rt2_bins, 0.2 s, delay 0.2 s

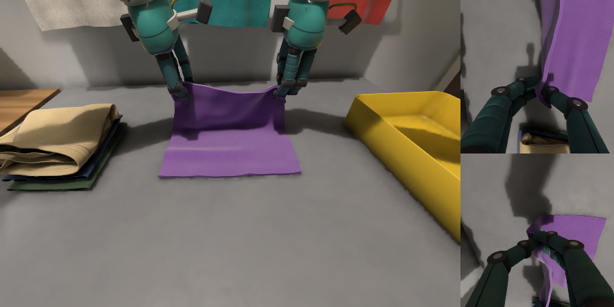R 549 -142 883, 21 3 -98, -98 1 -21, 0, tips 0 -5 144, 12 2 144, -12 9 146. L 549 49 884, 21 -18 -96, -98 -2 -21, 0, tips 0 10 146, 12 -6 148, -12 -6 147. Base. Head -5 42. Camera 191 -7 1041, 74 -6 -67, -9 -100 0

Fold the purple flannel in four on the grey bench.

0 121 129 127 129 123 126 255 128 128 128 128 128 128 128 128 128 123 129 127 128 124 128 255 128 128 128 128 128 128 128 128 128 128 128 128 128 128
